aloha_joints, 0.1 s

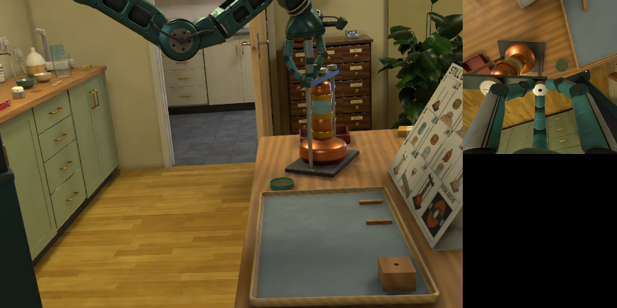R joints 17 45 77 11 -83 165, 635 -149 259, 0 0 -100, -100 0 0, 20, tips 0 -18 152, 16 9 152, -15 9 152. Torso joints 843. Base. Camera -167 -1184 484, 46 83 -30, 86 -51 -9
[0.301, 0.784, 1.350, 0.197, -1.457, 2.883, 0.13, 0.000, -0.018, 0.152, 0.016, 0.009, 0.152, -0.015, 0.009, 0.152, 0.843, 0.000, 0.000, 0.000]

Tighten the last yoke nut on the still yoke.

[0.302, 0.781, 1.360, 0.198, -1.466, 2.883, 0.03, 0.000, -0.006, 0.146, 0.000, 0.000, 0.143, 0.001, -0.001, 0.143, 0.843, 0.000, 0.000, 0.000]
